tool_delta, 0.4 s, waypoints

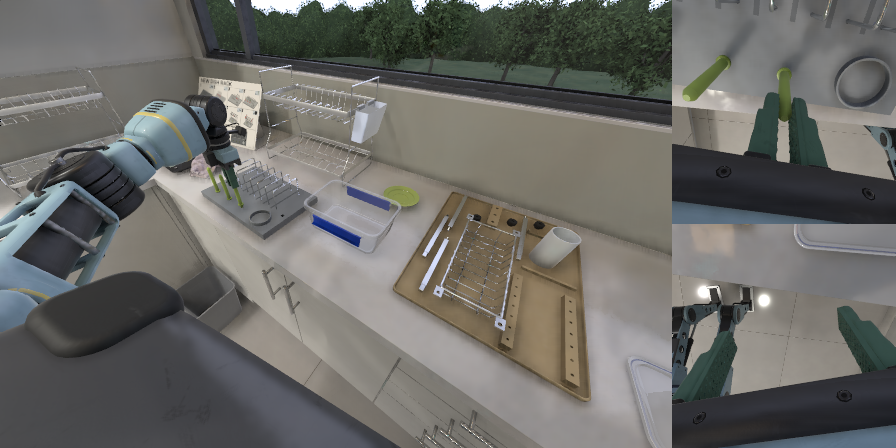R 456 246 -23, 0 100 0, 97 0 -26, 90. L -321 382 597, 0 100 1, 74 0 -68, 11. Base. Head 26 43. Camera 1354, 0 68 73, 100 0 0

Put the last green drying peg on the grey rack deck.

R500500500 L500500516500500500489
